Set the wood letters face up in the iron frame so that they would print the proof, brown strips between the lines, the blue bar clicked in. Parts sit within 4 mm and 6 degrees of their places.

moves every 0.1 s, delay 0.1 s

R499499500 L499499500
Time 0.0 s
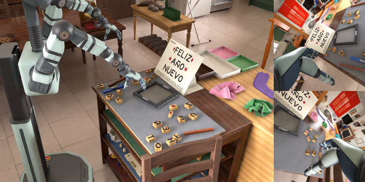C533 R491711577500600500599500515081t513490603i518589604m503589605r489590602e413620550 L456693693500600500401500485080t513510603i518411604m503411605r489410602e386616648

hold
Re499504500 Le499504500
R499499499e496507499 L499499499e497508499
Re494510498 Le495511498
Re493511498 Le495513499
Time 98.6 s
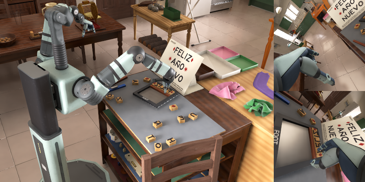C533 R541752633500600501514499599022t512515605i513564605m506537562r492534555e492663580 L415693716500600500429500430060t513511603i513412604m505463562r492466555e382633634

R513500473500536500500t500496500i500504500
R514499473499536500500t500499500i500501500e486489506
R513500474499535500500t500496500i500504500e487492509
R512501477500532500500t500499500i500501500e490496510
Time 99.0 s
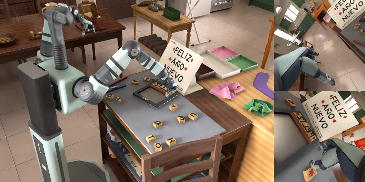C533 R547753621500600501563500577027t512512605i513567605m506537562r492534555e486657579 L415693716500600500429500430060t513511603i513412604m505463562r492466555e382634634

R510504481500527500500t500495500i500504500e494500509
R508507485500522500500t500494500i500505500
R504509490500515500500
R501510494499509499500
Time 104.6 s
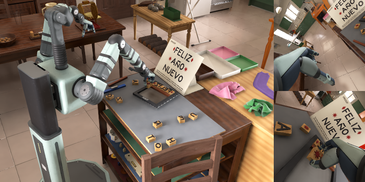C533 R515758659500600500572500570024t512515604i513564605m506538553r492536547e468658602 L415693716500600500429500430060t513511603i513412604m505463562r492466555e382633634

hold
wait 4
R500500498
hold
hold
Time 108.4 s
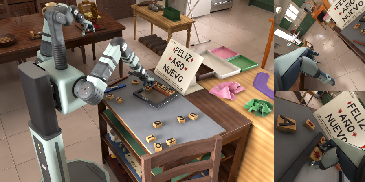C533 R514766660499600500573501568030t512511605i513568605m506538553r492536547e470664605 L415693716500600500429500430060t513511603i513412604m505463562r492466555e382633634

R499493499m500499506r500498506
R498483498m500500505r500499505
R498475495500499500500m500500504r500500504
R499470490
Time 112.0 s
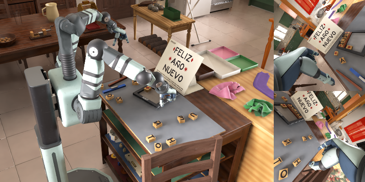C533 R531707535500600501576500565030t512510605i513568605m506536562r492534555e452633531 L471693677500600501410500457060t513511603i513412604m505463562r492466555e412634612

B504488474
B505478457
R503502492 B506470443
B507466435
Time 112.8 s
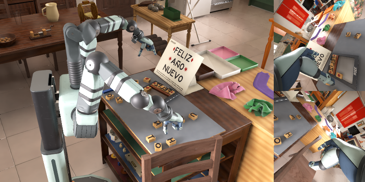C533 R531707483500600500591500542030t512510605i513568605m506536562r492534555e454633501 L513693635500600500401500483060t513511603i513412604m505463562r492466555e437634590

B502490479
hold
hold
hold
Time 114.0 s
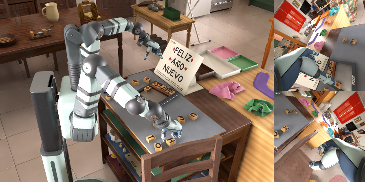C533 R529707474500600500593500537030t512510605i513568605m506536562r492534555e453633493 L519693627500600500401500488060t513511603i513412604m505463562r492466555e443634583

L499506489500505500500i500502501
L499513479500510500500
L499520469500516500500t500491502i500510502m500500499r500500499
L499528456500522500500t500497501i500502501m501500500r500499500
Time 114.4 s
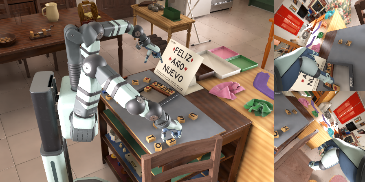C533 R529707474500600500593500537030t512510605i513568605m506536562r492534555e453633493 L520696622500600500400500496057t513509604i513414605m505463562r492466555e443634582

L498534445500526500500t500493501i500505501r500500499
L498538438500529500500t500488501i500510501m500500498r500500498e514507486
L499541435500531500500t500499499i500501499m500500501r500500501
L501544435499532500500t500502500i500498500m500500501r500500501e520507500
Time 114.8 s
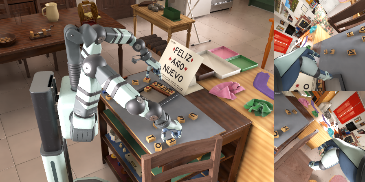C533 R529707474500600500593500537030t512510605i513568605m506536562r492534555e453633493 L519712597500600501407499538040t513497606i513425607m505463561r492466554e446636577

L502546435499531500500t500494500i500505500m500500499r500500499e520505515
L502546433499531500500t500501499i500499499m499500500r500500501e524507521
L503544432499532499500t500494500i500506500m500500499r500500499e532513519
L503542432499532499500t500505499i500494499m500500501r500500501e539520512
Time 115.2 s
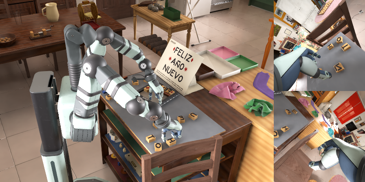C533 R529707474500600500593500537030t512510605i513568605m506536562r492534555e453633493 L520732568499600500434499575040t513497605i513425606m505464561r492466555e455639579

L502541434500531499500t500501499i500499499e543527506
L502538438500530500500t500501500i500499500e542532498
L502532443500528500500t500490500i500509500m500500499r500500499e538535495
L500524452499524499500t500499500i500500499m500500501r500500501e531532496
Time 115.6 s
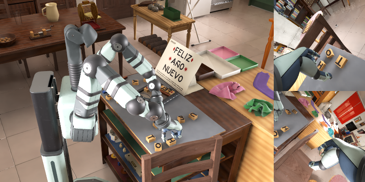C533 R529707473500600500593500537030t512510605i513568605m506536562r492534555e453633493 L521749541499600500474499597041t513498605i513424606m505464562r492466555e472649582

L498517463499519499500t500498499i500501499m500500501r500500501e522526495
L497514475500512500500t500493500i500506500m500499500r501500500e516520496
L497514485500507500500t500481498i501518499m500500497r500500497e513517500
L498513493t500502500i500499500m500501500r499500500
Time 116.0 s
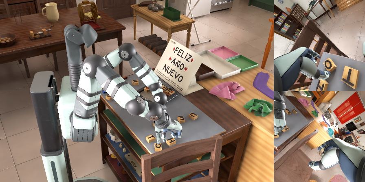C533 R529707473500600500593500537030t512510605i513568605m506536562r492534555e453633493 L521757526500600500498500600031t513490605i513430605m505463562r492466555e482660579

L499511499m500500501r500500501
L499507501
L499503501
hold
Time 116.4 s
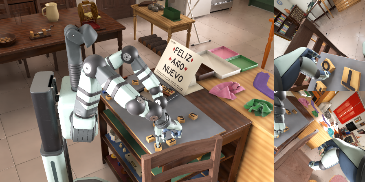C533 R529707473500600500593500537030t512510605i513568605m506536562r492534555e453633493 L521761525500600500500500600036t513494605i513427605m505463562r492466555e484664579

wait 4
L498498501
hold
hold
hold
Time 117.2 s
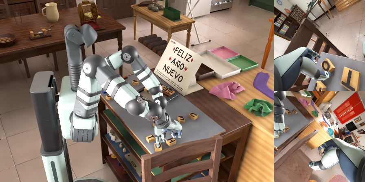C533 R529707473500600500593500537030t512510605i513568605m506536562r492534555e453633493 L521761525500600500500500600037t513495605i513427605m505463562r492466555e484664579

L502502500500501500500
L504505499
L503507499
L501508499
L499510500
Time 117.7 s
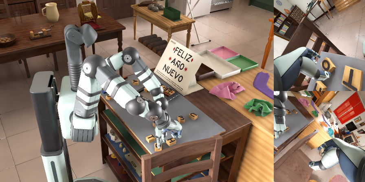C533 R529707473500600500593500537030t512510605i513568605m506536562r492534555e453633493 L522762525500600500501500600037t513495605i513427605m505463562r492466555e486666579

L499511500e506509504
L499507500
L499502501
hold
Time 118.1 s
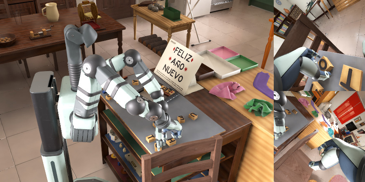C533 R529707473500600500593500537030t512510605i513568605m506536562r492534555e453633493 L522767524500600500501500600037t513495605i513427605m505463562r492466555e488669579

Lt500498500i500502500
Lt500494500i500505500
Lt500491500i500509500
Lt500489500i500510500
Lt500497500i500504500
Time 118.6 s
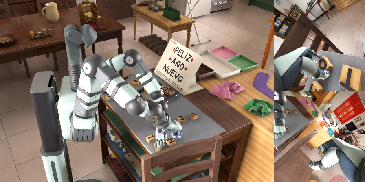C533 R529707473500600500593500537030t512510605i513568605m506536562r492534555e453633493 L522767524500600500501500600029t513490605i513432605m505463562r492466555e488669579

Lt500493499i501507499m500500498r500500498
Lt501489498i502512498m500500497
Li501512498r500500497
Lt501487498i501514498m500500497
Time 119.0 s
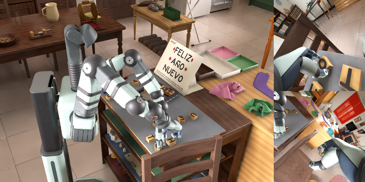C533 R529707473500600500593500537030t512510605i513568605m506536562r492534555e453633493 L522767524500600500501500600024t513486604i513436605m505463561r492466554e488669579

Lr500500498
Li501513498m500500497r500500498
Lr500500498
hold
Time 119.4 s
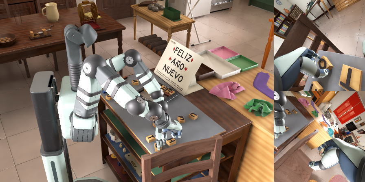C533 R529707473500600500593500537030t512510605i513568605m506536562r492534555e453633493 L522767524500600500501500600023t513486605i513436605m505463557r492466551e488669579

L499497501m500500498r500500498
L499488501
L499478501
L499478504500498500500m500500498r499499498
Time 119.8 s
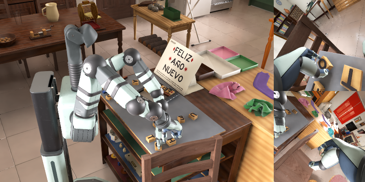C533 R529707473500600500593500537030t512510605i513568605m506536562r492534555e453633493 L522764524500600500501500600024t513486605i512436605m505463555r492466549e487667580

L499482509500496500500
L499484517500492500500
L499484525500488500500
L499487535500482500500m500499499r500499499
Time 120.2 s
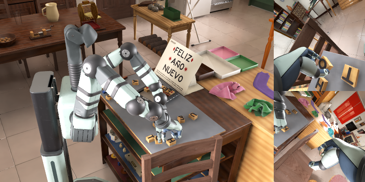C533 R529707473500600500593500537030t512510605i513568605m506536562r492534555e453633493 L522756529500600500492500600024t513486605i512436605m505463553r491465547e483661583

L500490543500478500500
L499493552500473500500
L498496559500470500500
L496498563500468500500
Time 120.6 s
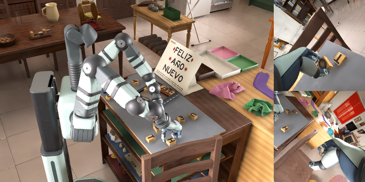C533 R529707473500600500593500537030t512510605i513568605m506536562r492534555e453633493 L523753549500600500458500591024t513486605i512436605m505462552r491464546e476652593

L496498565500467500500
L497498565501466500500
L497498565501466500500
L496499565500466500500
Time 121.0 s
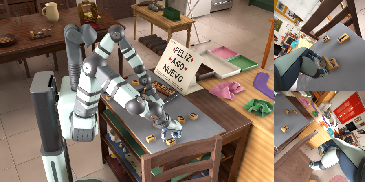C533 R529707474500600500593500537030t512510605i513568605m506536562r492534555e453633493 L522752576500600500420500560024t513486605i512436605m505462552r491464546e467647605

L495499564500467500500
L496499564501466500500
L498499563501466500500
L499499563501466500500
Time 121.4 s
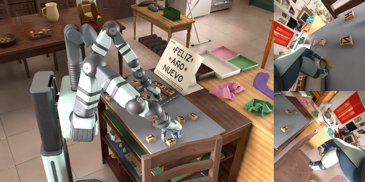C533 R529707474500600500593500537030t512510605i513568605m506536562r492534555e453633493 L521752604500600500401500515024t513486605i512436605m505462552r491464546e460644612

L499500563501466500500
L499500561500467500500
L498500559500468500500
L497501552501472500500
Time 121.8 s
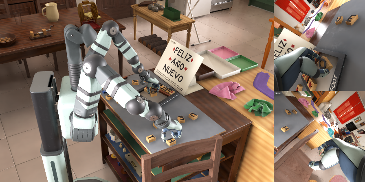C533 R529707474500600500593500537030t512510605i513568605m506536562r492534555e453633493 L521752630500600499406500466024t513486605i512436605m505462552r491464546e459644615

L497502545501475500500
L498503535501480500500
L498503527500485500500
L498503518500490500500
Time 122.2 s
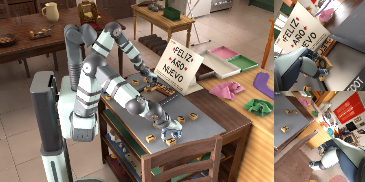C533 R529707474500600500593500537030t512510605i513568605m506536562r492534555e453633493 L520753648500600500423500437024t513486605i512436605m505462552r491464546e463647616

L499503511501494500500
L499506505501497500500
L499509501
L500508500
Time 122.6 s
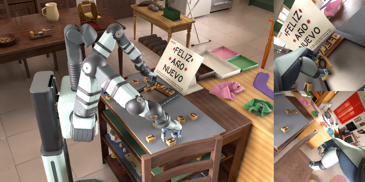C533 R529707474500600500593500537030t512510605i513568605m506536562r492534555e453633493 L520755652500600500428500430024t513486605i512436605m505462552r491464546e465649618

hold
L499500500
hold
hold
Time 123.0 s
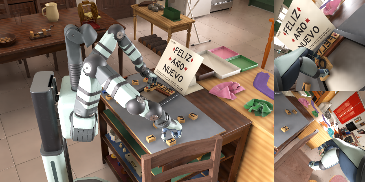C533 R529707474500600500593500537030t512510605i513568605m506536562r492534555e453633493 L520758653500600500428500430024t513486605i512436605m505462552r491464546e467651618

hold
Lt500487498
hold
L499499498
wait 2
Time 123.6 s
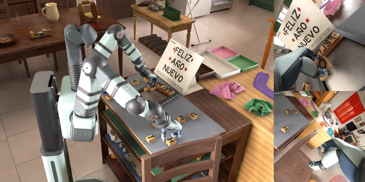C533 R529707474500600500593500537030t512510605i513568605m506536562r492534555e453633493 L520758653500600500428500430024t512486604i512436605m505462552r491464546e467651618

hold
L500507499499500499500
L501514499
L501516500
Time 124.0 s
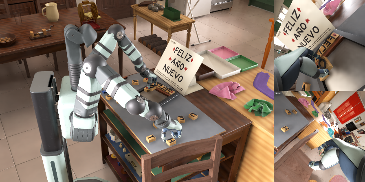C533 R529707474500600500593500537030t512510605i513568605m506536562r492534555e453633493 L520758652500600500428500430024t512486604i512436605m505462552r491464546e467651619

L499512501
L496507502
L494503504
L495503503
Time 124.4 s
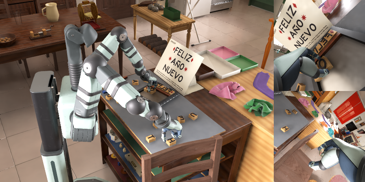C533 R529707474500600500593500537030t512510605i513568605m506536562r492534555e453633493 L520764653501600499428500430024t512486604i512436605m505462552r491464546e470655621

L497504501
L499503499
hold
hold
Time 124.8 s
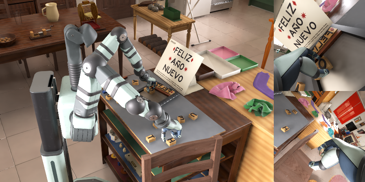C533 R529707474500600500593500537030t512510605i513568605m506536562r492534555e453633493 L519766654501600499428500430024t512486604i512436605m505462552r491464546e470656622

hold
Lt501493499i501507499
Lt501500500i500501500
Lt500501500i500499500
hold
Lt500501500i500499500
Lt500501500i500499500
Lt500504500i500497500
Lt500503500i500497500
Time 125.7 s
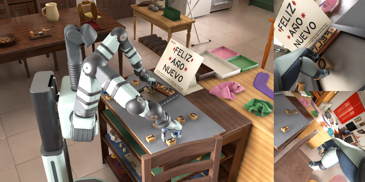C533 R529707474500600500593500537030t512510605i513568605m506536562r492534555e453633493 L519766653501600499428500430028t512488605i512434605m505462552r491464546e470656622

Lt500502500m500501502r500501502
Lm500501505r500502505
L500493500r500502507
L500482500m500500505
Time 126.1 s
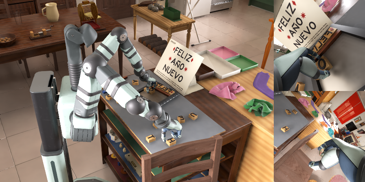C533 R529707474500600500593500537030t512510605i513568605m506536562r492534555e453633493 L519766653501600499428500430031t512491605i512431605m505463554r491465549e470656622

L500475497m500500505r500500504
L500476492500501500500
L500479484500502500500m500500503
L501482474500502500500
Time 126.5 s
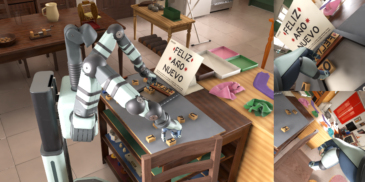C533 R529707474500600500593500537030t512510605i513568605m506536562r492534555e453633493 L520757652501600499428500431031t512491605i512431605m505463561r491466555e466650619

L502487461500502500500t501501500i501499500
L503494449500503500500
L503499442501504500500i500498500
L503500440500504500500t500501500
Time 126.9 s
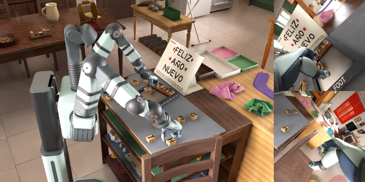C533 R529707474500600500593500537030t512510605i513568605m506536562r492534555e453633493 L521752634501600499425500434032t513491605i513430605m505463562r491466555e465645608

L502500440500504500500t500501500
L501499441500504500500t500501500
L501499440500504501500t500502500i500499500
L502498439500504501500t500501500e499501470
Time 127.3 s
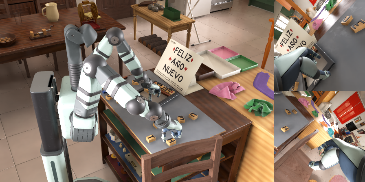C533 R529707474500600500593500537030t512510605i513568605m506536562r492534555e453633493 L522753608501600500421500439033t513492605i512429605m505463562r491466555e466644590

L502499439500504500500t500501500i500499500e501503482
L501502441500504500500t500501500i500499500e507506490
L501505446499504500500i500499500e513511494
L502507454499503500500t500501500i500499500e515513493
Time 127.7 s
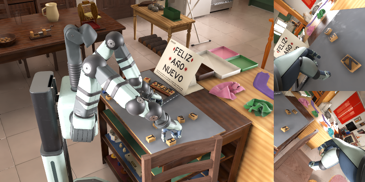C533 R529707473500600500593500537030t512510605i513568605m506536562r492534555e453633493 L522753586500600501418500443035t513493605i512428605m505463562r491466555e467645580

L502509466500502500500e515514492
L501511478e515514496
L501511489e514513500
L501512497
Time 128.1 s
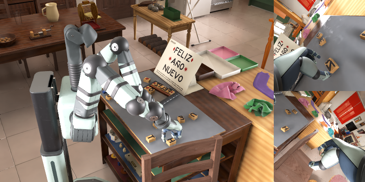C533 R529707473500600500593500537030t512510605i513568605m506536562r492534555e453633493 L523757570500600500416500445036t513494605i512427605m505463562r491466555e473651577

L501510501
L500505502
L499501501
hold
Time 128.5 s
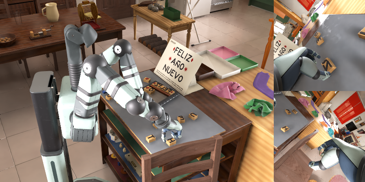C533 R529707473500600500593500537030t512510605i513568605m506536562r492534555e453633493 L524760569500600500416500445036t513494605i512427605m505463562r491466555e476654577

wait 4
L499500501
hold
hold
L499499501
hold
L499501501
L499507503500501500500
L500514504e512512506
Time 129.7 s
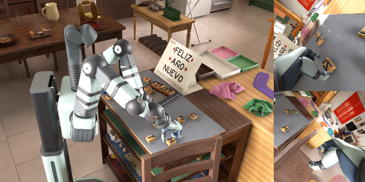C533 R529707473500600500593500537030t512510605i513568605m506536562r492534555e453633493 L524761570500600500416500445036t513494605i512427605m505463562r491466555e476654577

L500516504e515515508
L500512502499500499500e512513507
L500506501
hold
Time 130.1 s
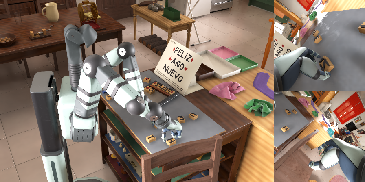C533 R530707473500600500593500537030t512510605i513568605m506536562r492534555e453633493 L524767571500600500416500446036t513494605i512427605m505463562r491466555e481659579

hold
L498500500t500499500i500501500
Lt500495500i500505500
Lt500492500i500508500
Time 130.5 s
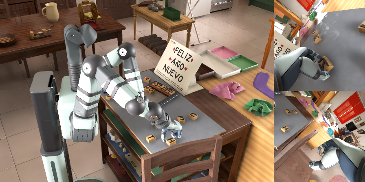C533 R529707473500600500593500537030t512510605i513568605m506536562r492534555e453633493 L524767571501600500416500446036t513494605i512427605m505463562r491466555e481660579

Lt500489500i500510500
Lt500497500i500503500
Lt500494499i501507499m500500498r500500499
Lt501489498i502512498m500500497r500500497
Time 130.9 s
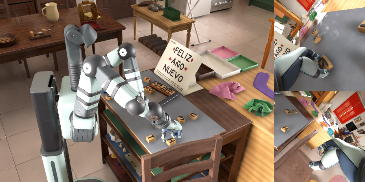C533 R529707473500600500593500537030t512510605i513568605m506536562r492534555e453633493 L524767571501600500416500446025t513487605i512435606m505463562r491466555e481660579

Lt501488498
Lt501487498i501513498m500500497
Li501514498r500500498
Lm500500497r500500498
Lt501487498r500500498
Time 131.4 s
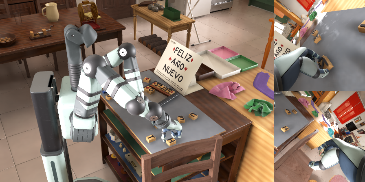C533 R529707473500600500593500537030t512510605i513568605m506536562r492534555e453633493 L524767571500600500416500446023t513486604i513436605m505463558r491466551e481660579

Lm500500497r500499498
L499497501
L500488501m500500498r500499498
L500478502
L500473507m500499498r500499498
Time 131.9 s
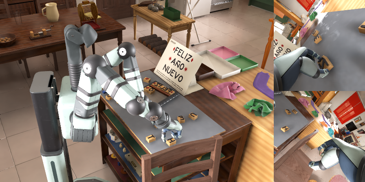C533 R529707473500600500593500537030t512510605i513568605m506536562r492534555e453633493 L525765571500600500416500446023t513486604i513436606m505463554r491465549e480658580

L499474515500499500500
L499479527500498500500
L500484538500497500500
L502490550500496500500
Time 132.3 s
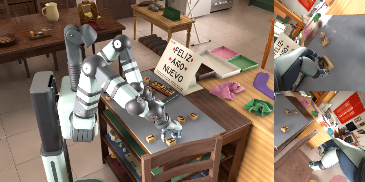C533 R529707473500600500593500537030t512510605i513568605m506536562r492534555e453633493 L525755577501600500416500445024t513486604i513436606m505462552r491464547e474651587

L502497559500496500500
L501500563500496500500
L499501563500495500500
L499501562501495500500
